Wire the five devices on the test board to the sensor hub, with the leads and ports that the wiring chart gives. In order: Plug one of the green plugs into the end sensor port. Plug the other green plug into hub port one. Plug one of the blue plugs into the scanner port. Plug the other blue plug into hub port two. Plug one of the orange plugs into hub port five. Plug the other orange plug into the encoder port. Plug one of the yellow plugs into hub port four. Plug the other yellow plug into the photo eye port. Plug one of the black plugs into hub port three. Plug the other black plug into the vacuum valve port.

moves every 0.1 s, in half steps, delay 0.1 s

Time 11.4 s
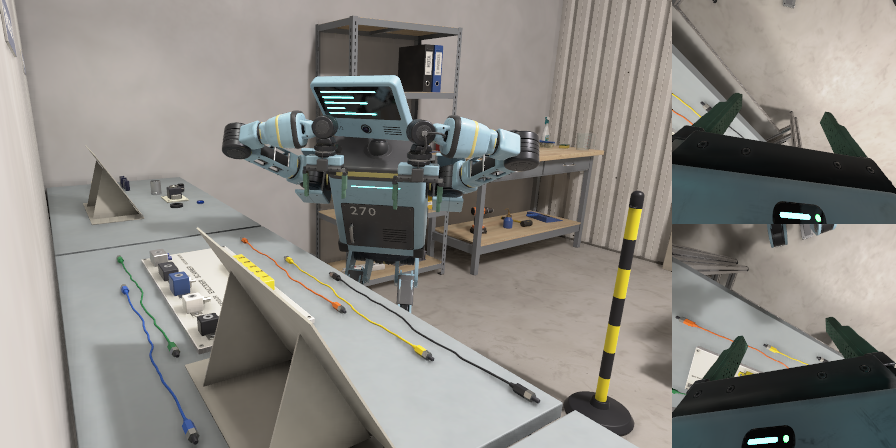C516 R492579617499600499597500477110e420538640 L558579578500600499597500476110e634538589

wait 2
L499500497499502502500
L496502492496504505500
L494502485495506509500
L492502480492508512500
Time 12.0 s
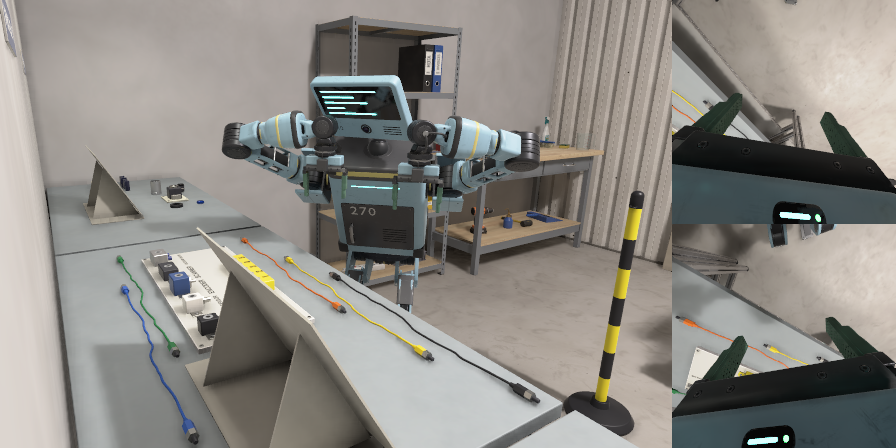C516 R492579617499600499597500477110e420538640 L557579576496600497596503473110e635539589

L489500475488512515500e519506507
L487500470485514518500e523508508
L486498466482516521500e525514507
L486494459480520523500e529516508
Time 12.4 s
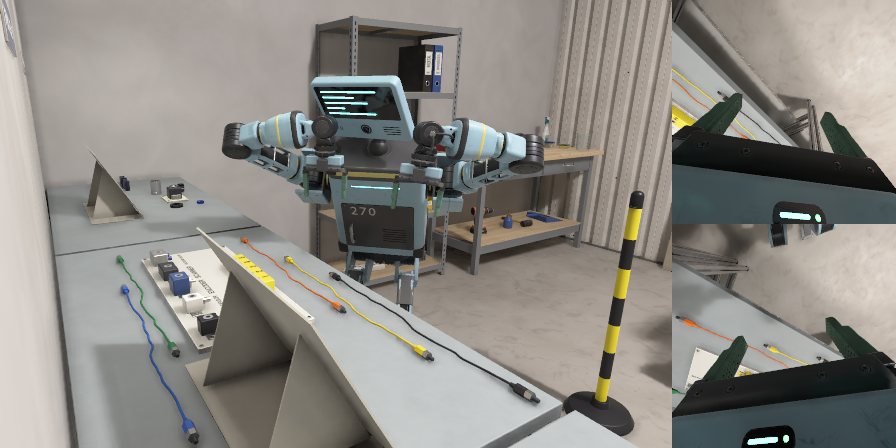C516 R492579617499600499597500477110e420538640 L554579570482598488592513463110e639542590

L486490455473522524500e532518511
L487484451468524525500e534522512
L490478448464526526500e537522515
L494472445458526524500e540522518
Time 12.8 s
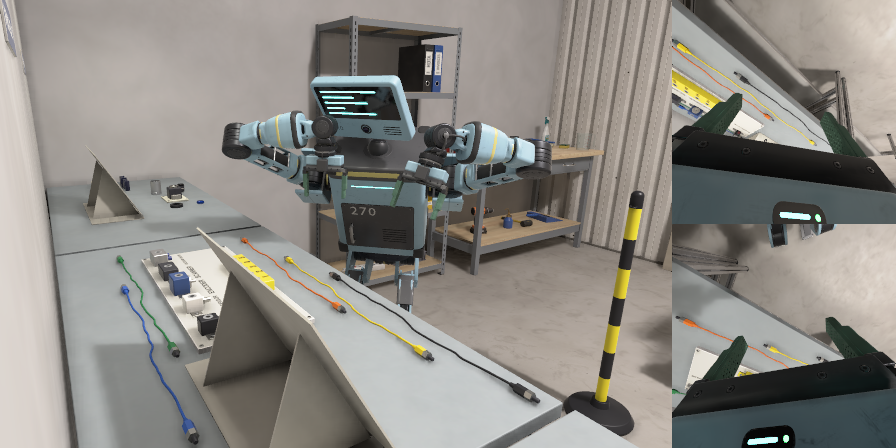C516 R492579617499600499597500477110e420538640 L551576559460587472580518443110e647546593

L498464444450528521500e542526521
L502456446445530519500e543528523
L507448449439530517500e543526528
L514440454432528515500
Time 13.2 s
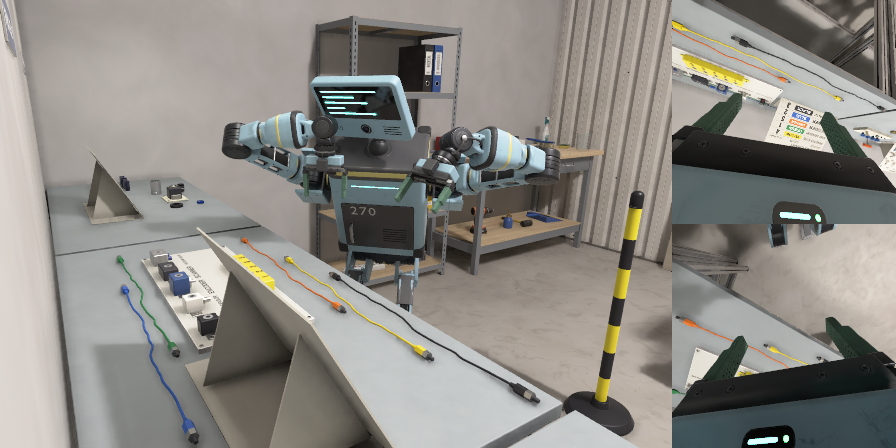C516 R492579617499600499597500477110e420538640 L552566547440563451563500422110e656552598

L519434462427526509500
L526428473422526505500
L533424484415524500500
L537424496413520495500
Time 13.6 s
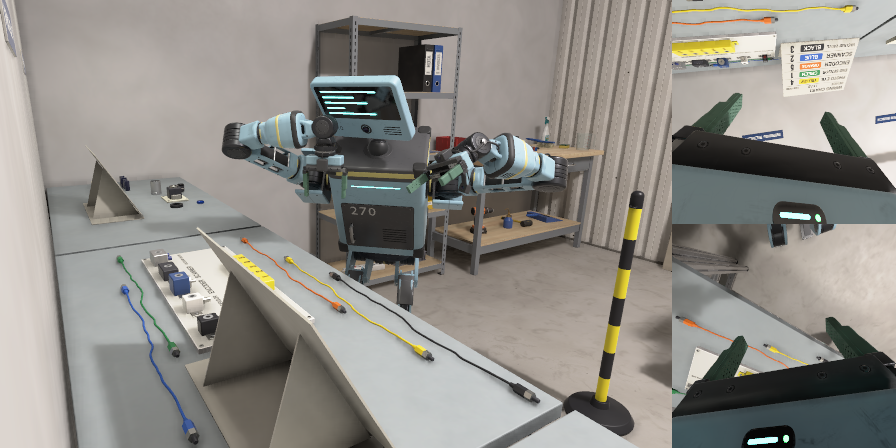C516 R492579617499600499597500477110e420538640 L557550541427526437548454425110e665559605

L541424510410516492500
L544426526406514489500
L546432539405510486500
L546440552404508484500
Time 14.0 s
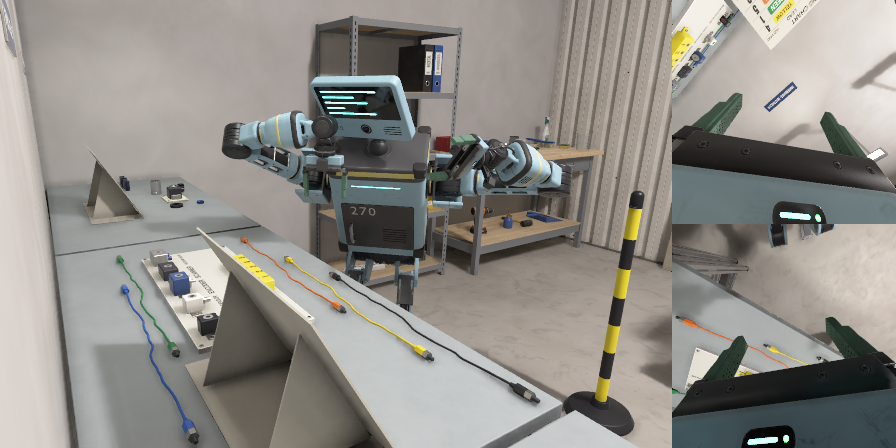C516 R492579617499600499597500477110e420538640 L567534546420488441536411471110e674565616

L546452562405506480500
L543464572408504479500
L538478579413504476500
L531496581419506472500
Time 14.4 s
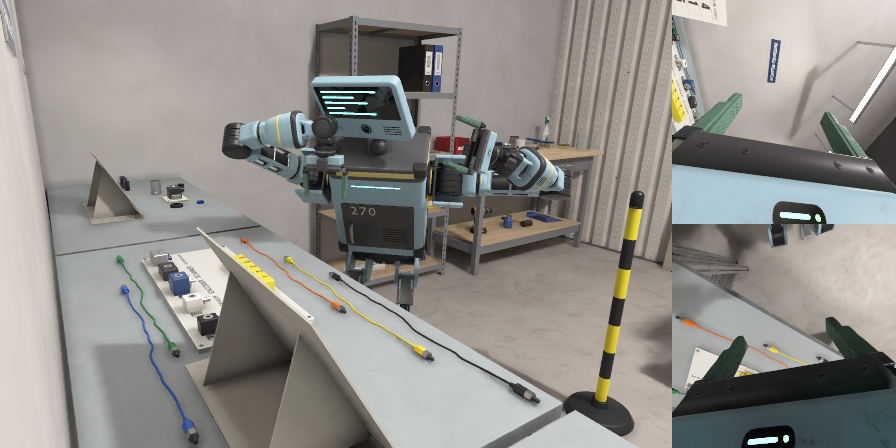C516 R492579617499600499597500477110e420538640 L577526561415466461520409537110e680570630

L526516577424506468500
Re500500500 L523534569433508462500e515500554
L519548562443508457500e512492553
L518564557447510450500e509482554
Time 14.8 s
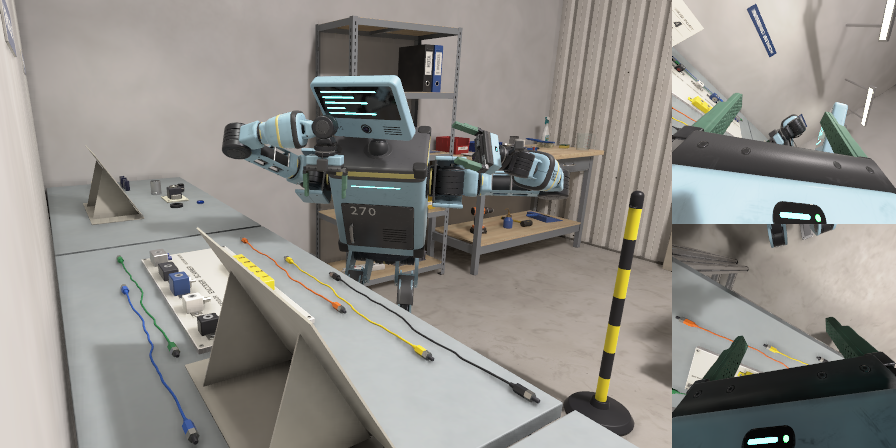C516 R492579617499600499597500477110e420538640 L582533577405476481501437577110e684571642

L522572548456510449500
L524578536465510448500
L528582529470508445500e502480537
L536584525476508445500e500474536
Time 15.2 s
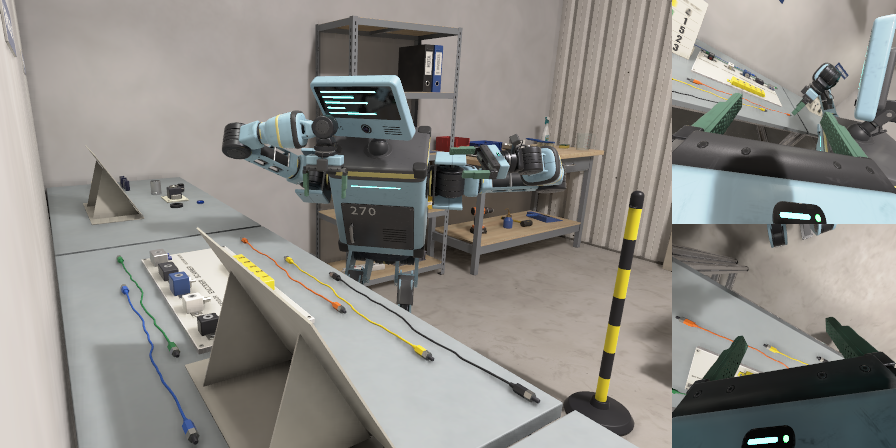C516 R492580617499600499597500477110e420538640 L588550585401511490487465593110e685566651

L542582521481508445500e499470534
L547576516483508444500e497468527
L552570514489506446500e496470524
L557562511492504449500e495472521
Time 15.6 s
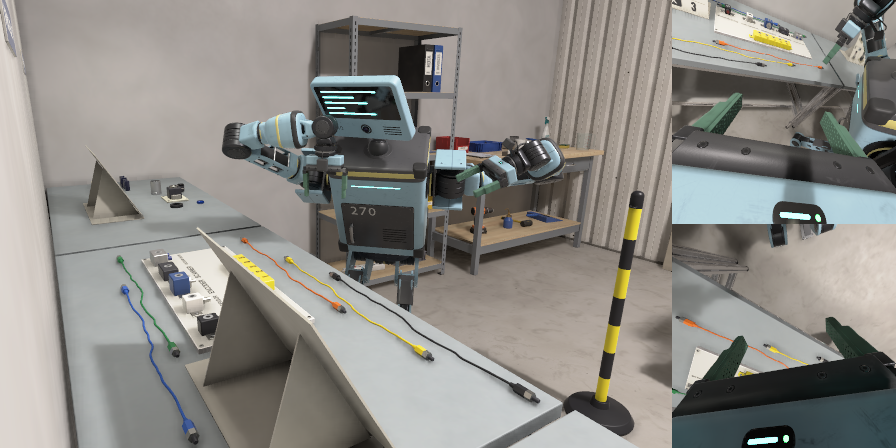C516 R492579617499600499597500477110e420538640 L598567589414549491481484597110e684560658

L558554509494504451500e494472517
L557544507496504456500e494472513
L553536506497502461500
L549528506497502465500
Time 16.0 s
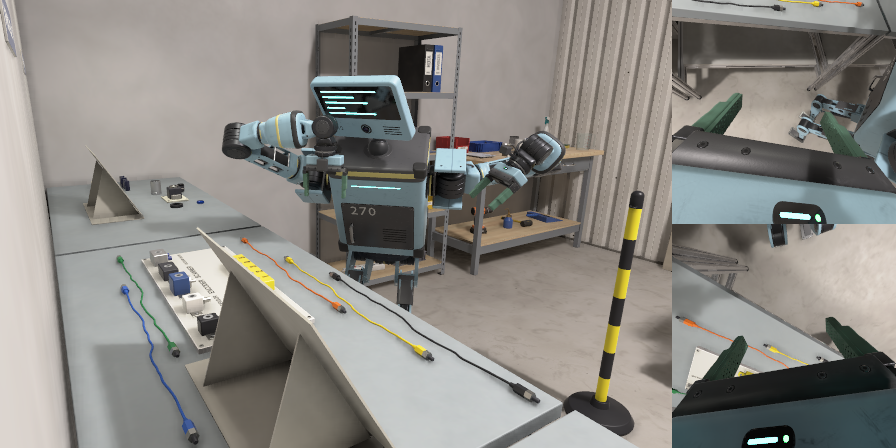C516 R492579617499600499597500477110e420538640 L611578591434575490480495598110e683554662

L544522507500502468500
L539516505500500475500
L531512502500500481500
L522508503501500485500
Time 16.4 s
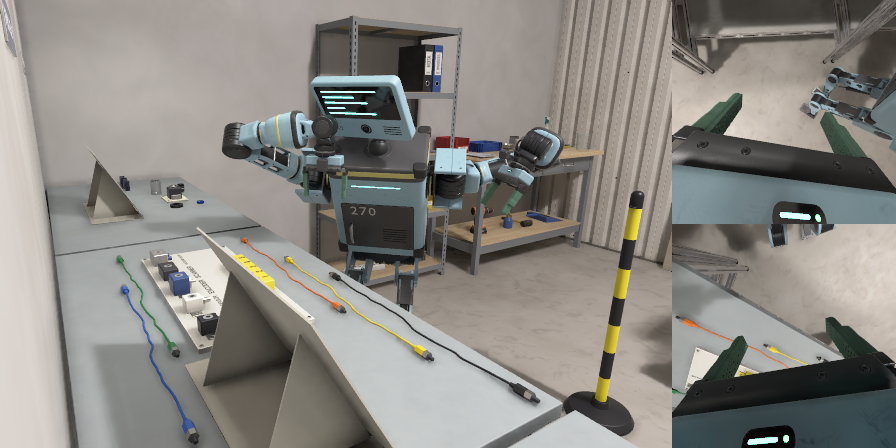C516 R492579617499600499597500477110e420538640 L619582592450586490480499598110e682551664

L512504502501500490500
hold
hold
L500500500
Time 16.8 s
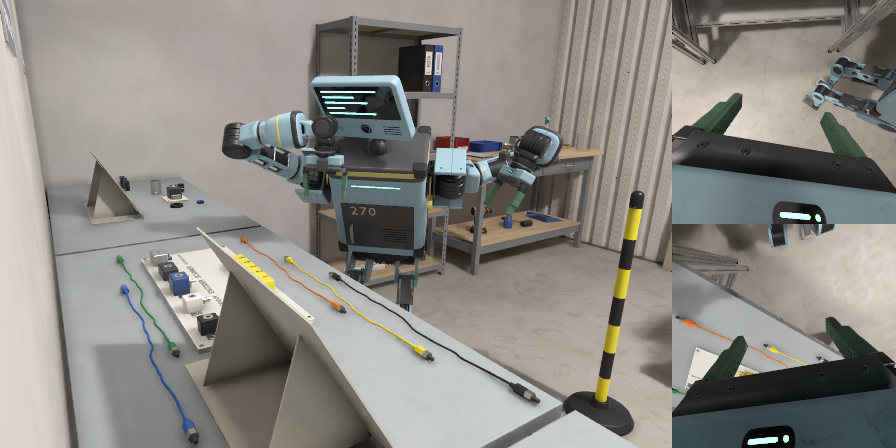C516 R492579617499600499597500477110e420538640 L621582592454588491480500598110e682550663

B500501499
B501503497
B502506495
B503509492
B503512489
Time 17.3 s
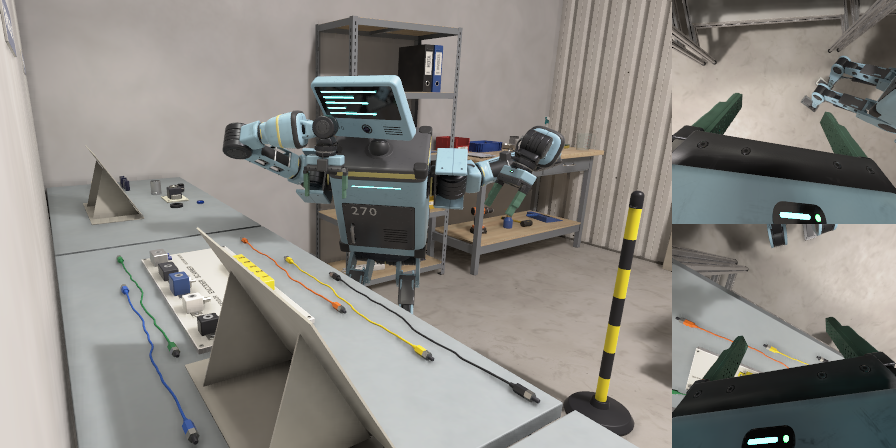C516 R493579616499600499597500475110e421538641 L621582590454588491481500598110e684550660

B504514486
B505516484
L501500498 B506519482
B507522480
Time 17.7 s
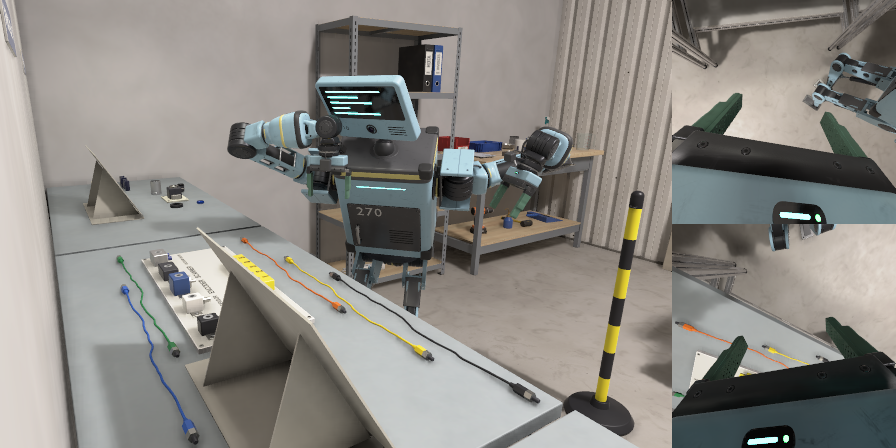C516 R496579615499600499596500470110e426538643 L623582582454588494486500599110e689550650

B507524478
B508526476
B509528473
B509530471
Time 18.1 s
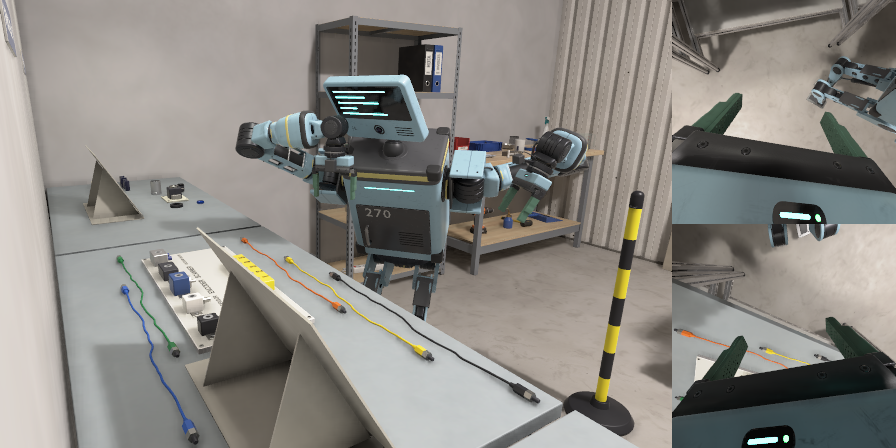C516 R500579613499600499593500463110e433538646 L625582571453588497493500600110e695550633

B510531470
B511533469
B511535468
B511536466
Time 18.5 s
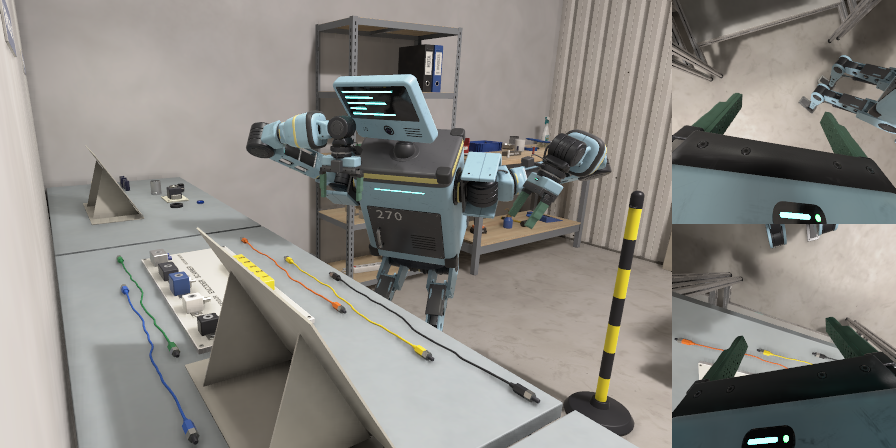C516 R506579609499600499589500455110e442538649 L626582555453588502503500600110e702550610

B512536465
B512537465
B512538465
B512538464
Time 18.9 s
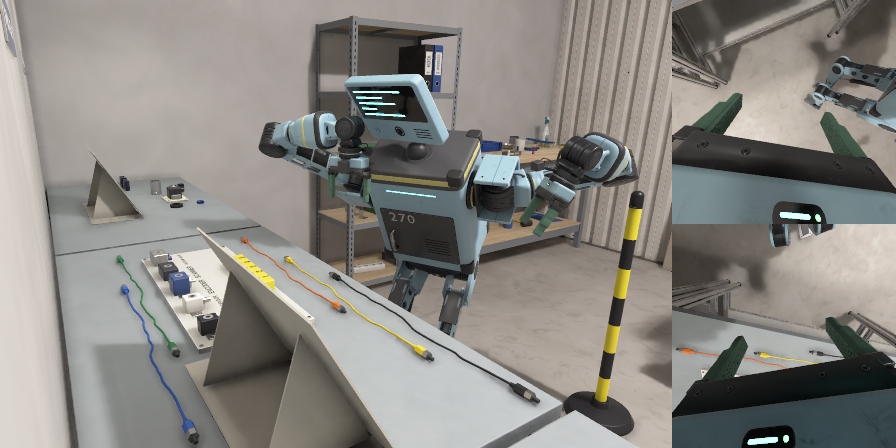C516 R512579605499600499584500445110e452538651 L625582538454588507514500599110e707550585

B513538463
B513539463
B512539463
B512538464
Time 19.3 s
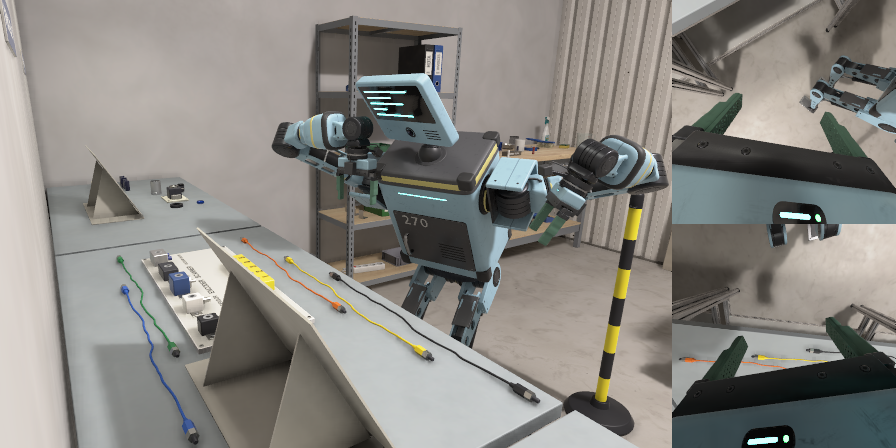C516 R517579599499600500577500436110e464538652 L622582520455588512525500597110e709550557

B512537465
B512536465
B512536466
B511535467
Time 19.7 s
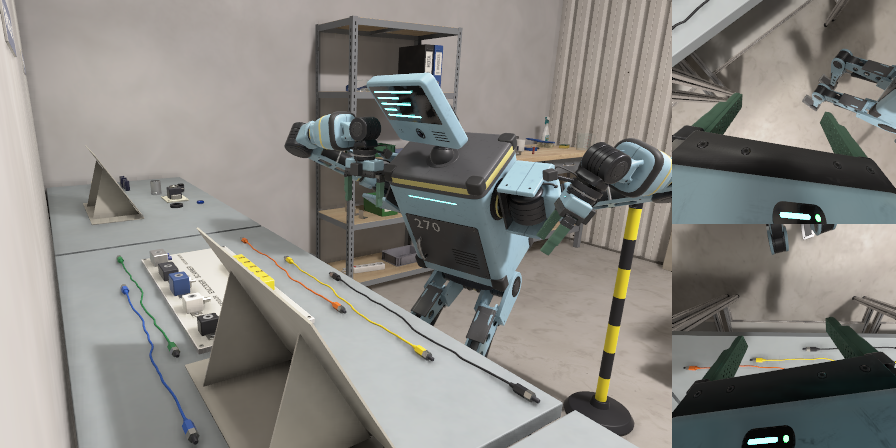C516 R522579593499600500569500428110e474538652 L618582503456588517535500593110e708550531

B510533469
B510531470
B510530472
B509529473
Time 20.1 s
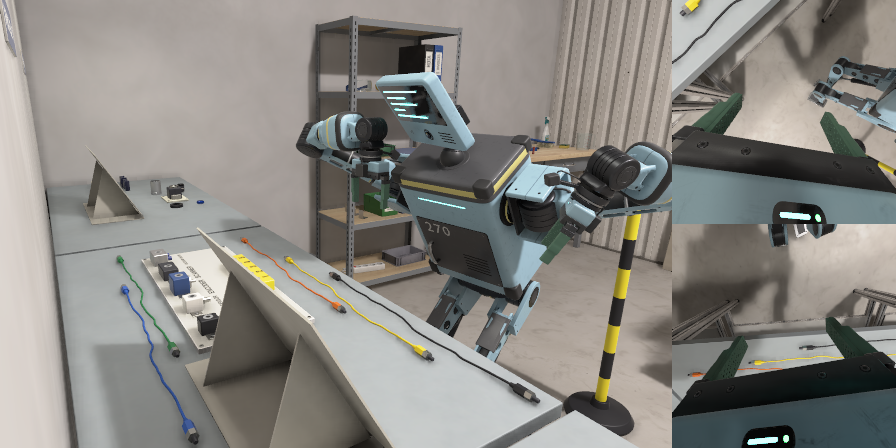C516 R526579588499600500562500422110e483538651 L612582490458588521544500590110e705550508

B508526475
B507524477
B506522480
B506520482
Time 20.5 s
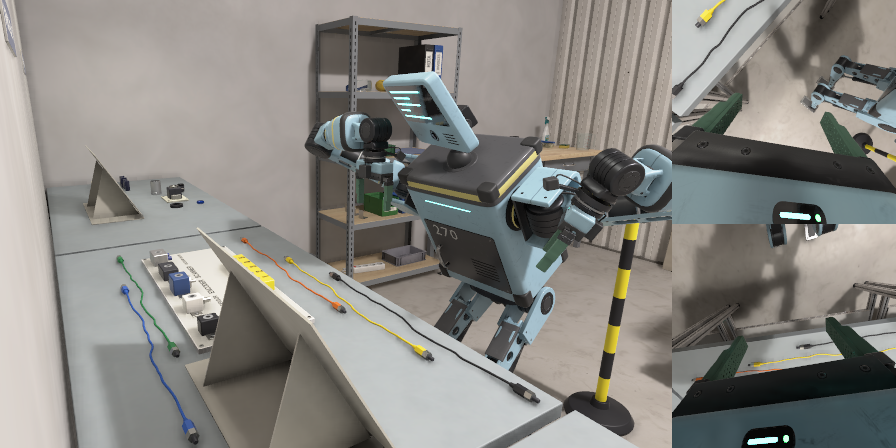C516 R528579584499600500557500418110e491538649 L608582479460588524550500586110e701550492

B505517484
B505514486
B504512489
B503509491
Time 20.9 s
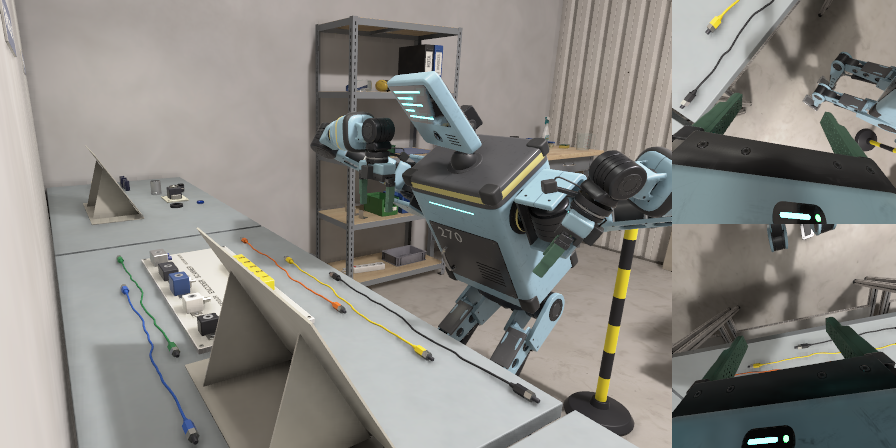C516 R529579581499600500553500415110e495538648 L604582473461588526554500584110e698550481

B502506494
B501504497
hold
hold
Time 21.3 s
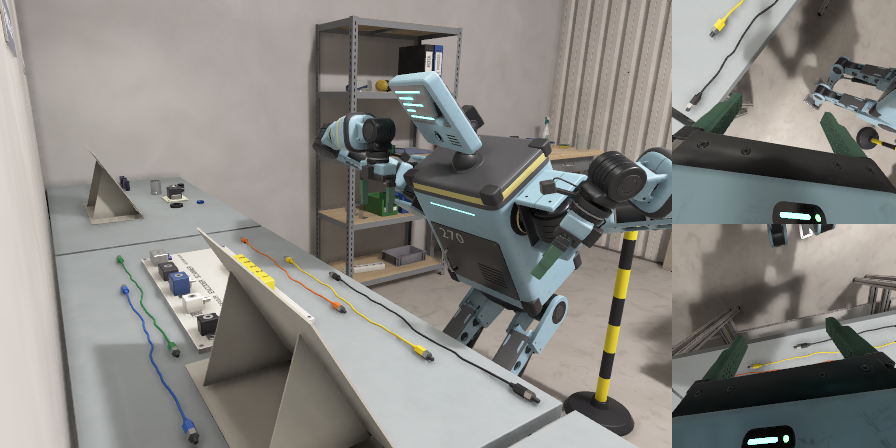C516 R530579580499600500552501415110e496538648 L603582471461588526555500583110e697550478

hold
hold
hold
hold
B504500500
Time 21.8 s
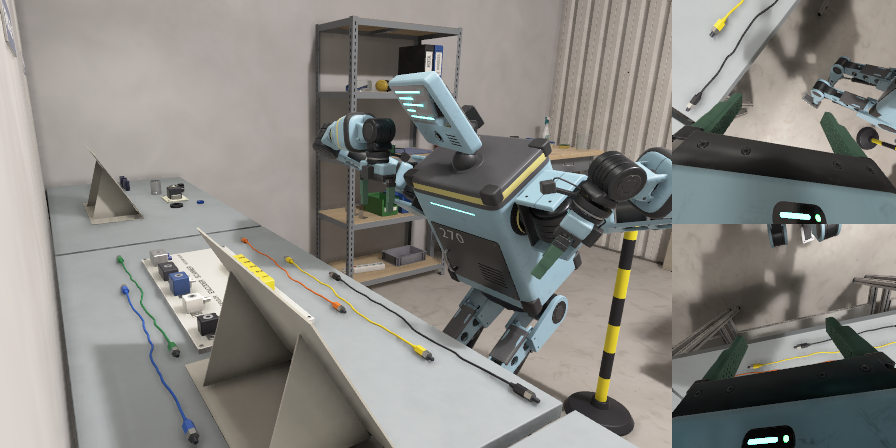C516 R530579580499600500552500415110e496538648 L603582471461588526555500583110e697550479

B513500500
B525500500
B536500500
B545500499
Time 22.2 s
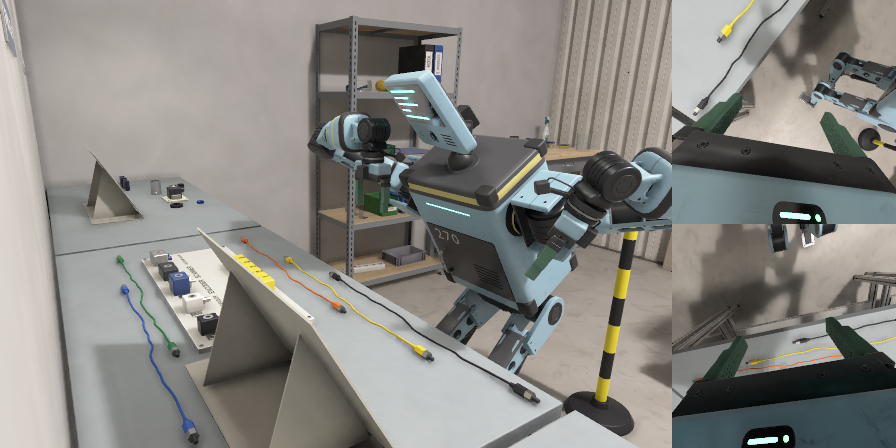C516 R522579575499600500552500415110e487538643 L595582466461588526555500584110e689550474

B553499499
B559499499
B563500500
B564500500
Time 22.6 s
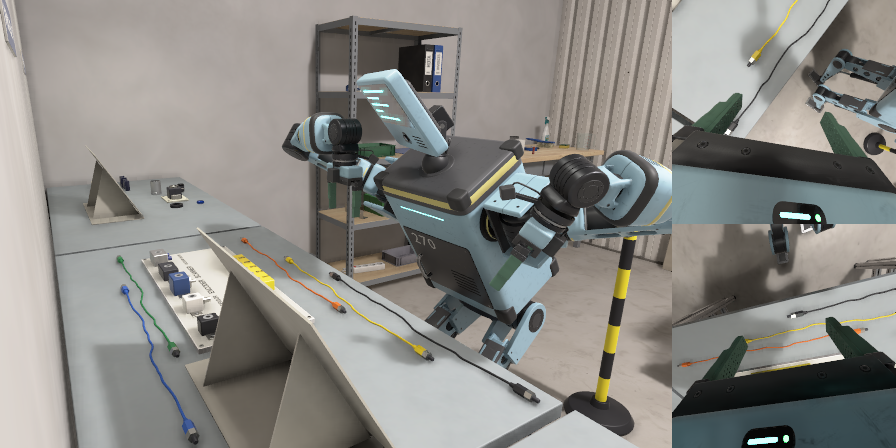C516 R499579562499600500552500414110e466538630 L573582453461588526555500583110e667550460

B564499499
B563499499
B559500499
B553500500
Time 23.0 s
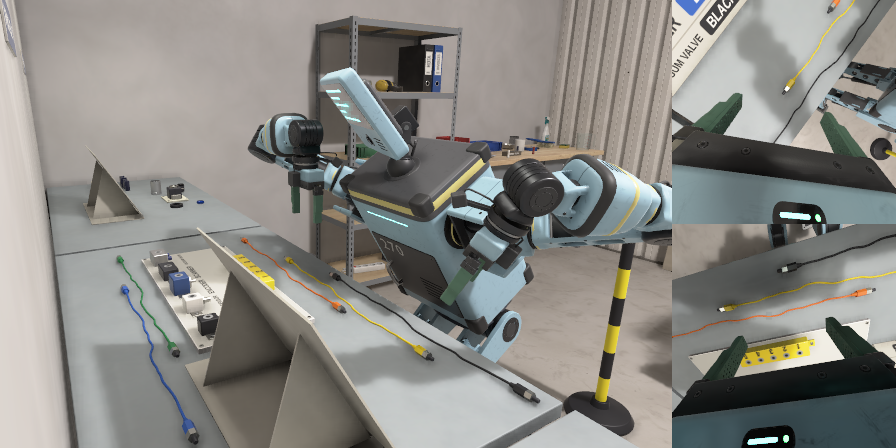C516 R475580548499600500552500414110e442538616 L548582439461588526555500583110e642550446

B546500500
B537500500
B527499499
B517499499
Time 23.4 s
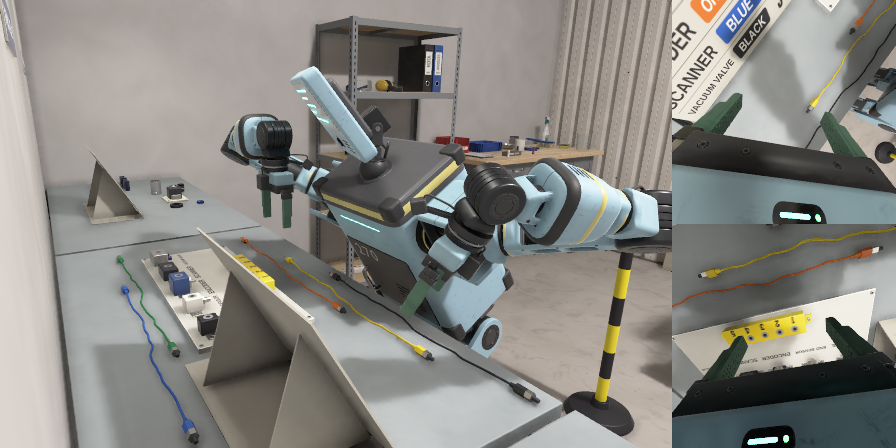C516 R460580539499600500552501414110e427538607 L533582430461588526556499583110e628550437

hold
hold
hold
hold
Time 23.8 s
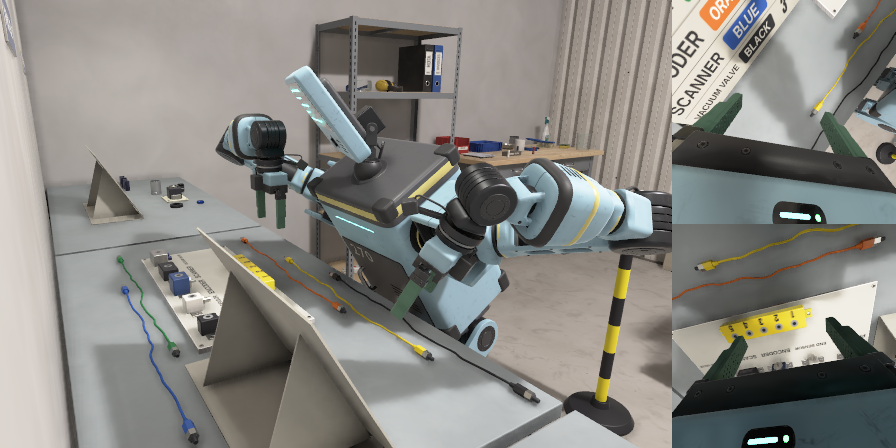C516 R460579539499600500552501414110e426538606 L533582430461588526556500583110e626550436

hold
hold
hold
R497500503500502500490
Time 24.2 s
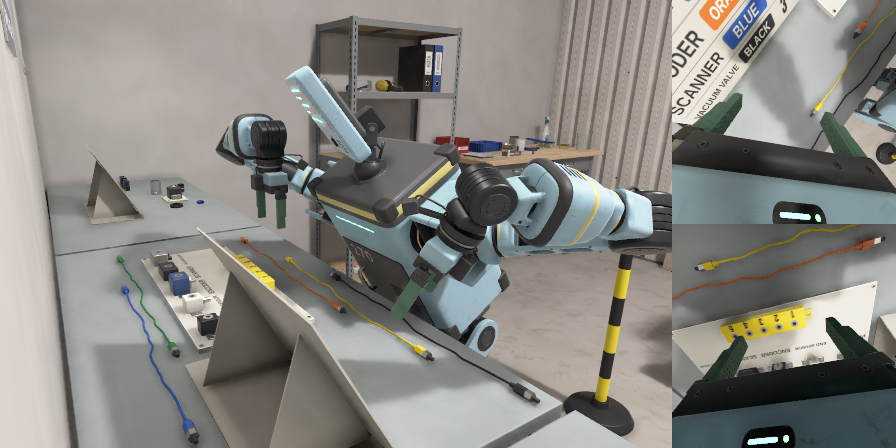C516 R459579539499600500552500414110e426538606 L532582429461588526556500583110e626550436

R471506509501510504500
R442512520502518507478
R417518531502526511500
R398522539504534514482e503522554
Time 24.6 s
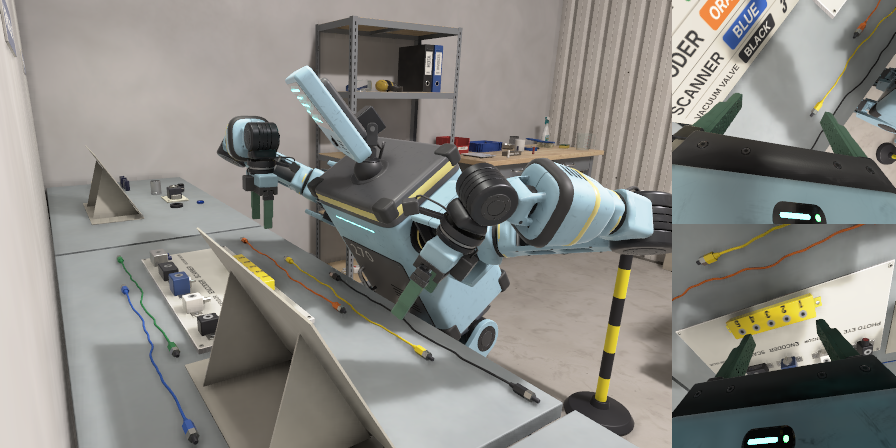C516 R448582543494600502540504408084e425541613 L532582429461588526556500583110e626550436

R391524541503536516500
R388522542503538516482
R388522544505538516500
R388522542504538518483e503522533
